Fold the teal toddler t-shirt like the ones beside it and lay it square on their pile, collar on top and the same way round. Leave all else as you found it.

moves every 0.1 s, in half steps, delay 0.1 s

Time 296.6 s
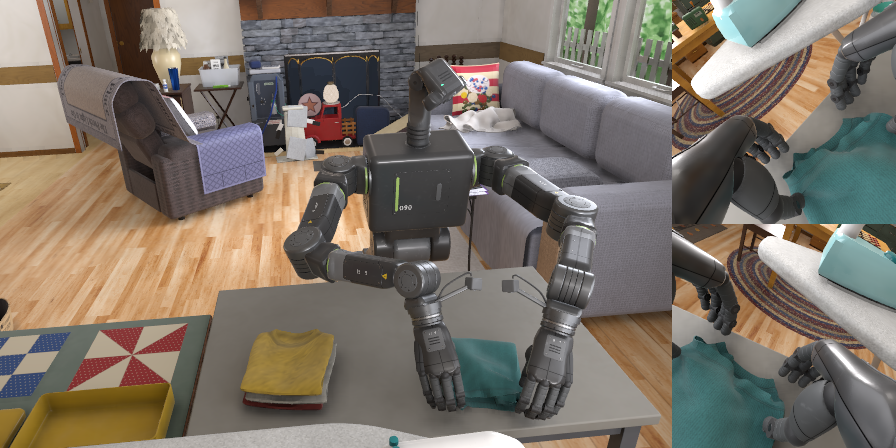C525 R547680441523597508502507400052t515513625i521580626m504580625r487581621l472583609e477642515 L579680436481597514532493595052t515487624i521420625m504420625r487419622l473418609e629631524

R501512502 L501512502
R501508504498500501500 L501508502
hold
hold
hold
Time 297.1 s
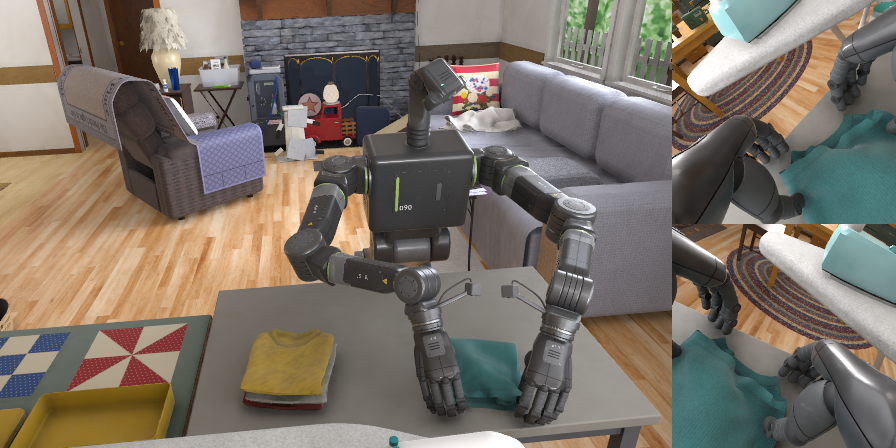C525 R547682441523597507502507400052t515513625i521580626m504580625r487581621l472583609e477643515 L579682436481597513532493595052t515487624i521420625m504420625r487419622l473418609e629632524

Lr500500499
hold
R501498502498500501500 L499500504498500501500
R501500502496500501500 L500500506494500502500e511498503
R499500504496500501500 L502500506492500500500
R499500504496500501500 L501500504492500500500t500500501r500500501
R499502502494500500500 L499502504494500502500
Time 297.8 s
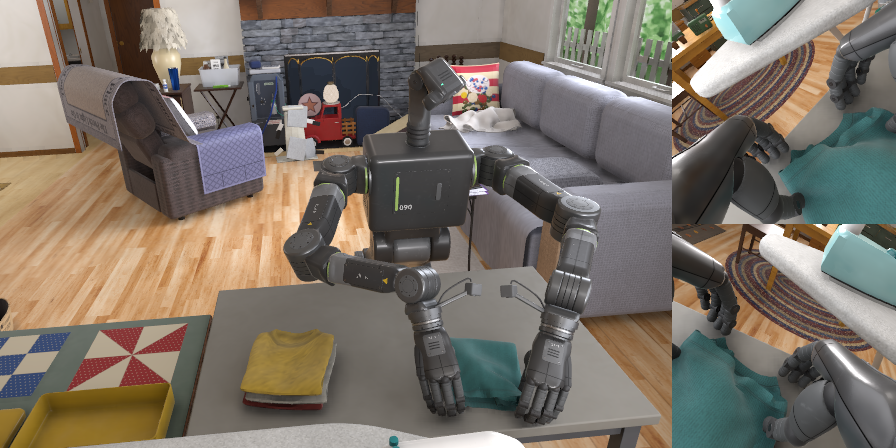C525 R547683441522597504502504400052t515513625i521580626m504580625r487581621l472583609e476644515 L579683436480598508532498595052t515487624i521420625m504420625r487419621l473418609e632632525

Rt500500499 L499500504494500502500
R501500502498500501500
hold
R501500502
hold
hold
